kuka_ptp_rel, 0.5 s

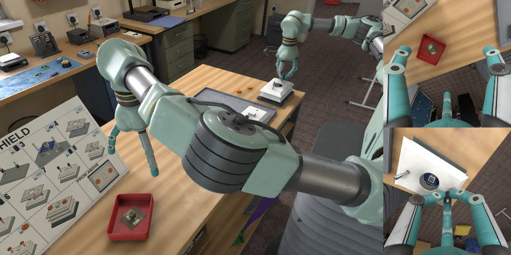R joints 109 71 -104 94 -122 115 -99, 450 -477 92, 0 0 -100, -12 -99 0, 11, tips 0 -13 146, 12 6 146, -11 7 146. L joints 121 37 -115 65 -105 118 -106, 579 327 221, 0 0 -100, 0 -100 0, 142, tips 0 82 147, 71 -41 147, -71 -41 147. Torso joints 306. Base. Camera 208 635 655, 45 -64 -62, -84 -54 -5

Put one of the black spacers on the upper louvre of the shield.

R: PTP_REL {A1 -1.20, A2 0.04, A3 0.16, A4 0.14, A5 0.28, A6 -1.37, A7 0.82}
R: GRIP(0.0)
R: SET_thumb({thumb_x 0.0, thumb_y -1.0, thumb_z 1.0})
R: SET_index({index_x 1.1, index_y 0.0, index_z 1.0})
R: SET_middle({middle_x -1.9, middle_y 0.1, middle_z 1.0})
L: PTP_REL {A1 -0.02, A2 -0.04, A3 -0.01, A4 -0.06, A5 0.01, A6 0.00, A7 -0.03}
